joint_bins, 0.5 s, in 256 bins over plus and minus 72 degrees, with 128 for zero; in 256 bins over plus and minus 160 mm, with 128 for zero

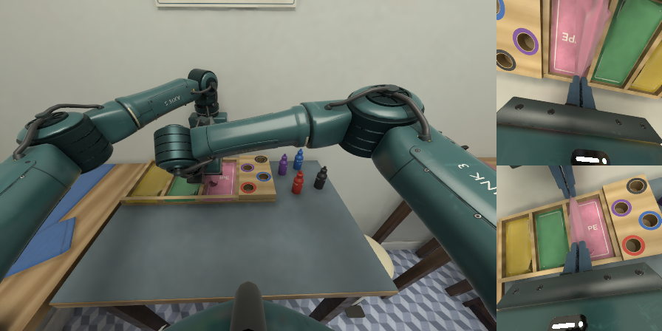R joints 104 -5 -98 92 -118 86 99, 480 117 101, 66 1 -75, 2 -100 0, 3. L joints 96 15 -85 53 -91 97 -140, 607 120 98, 4 0 -100, -2 100 0, 2. Torso joints 254. Base. Head 0 37. Camera 116 0 396, 80 0 -60, 0 -100 0

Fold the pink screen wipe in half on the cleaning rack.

126 128 126 128 126 127 129 4 127 129 128 130 128 127 129 2 128 128 128 128 128 128
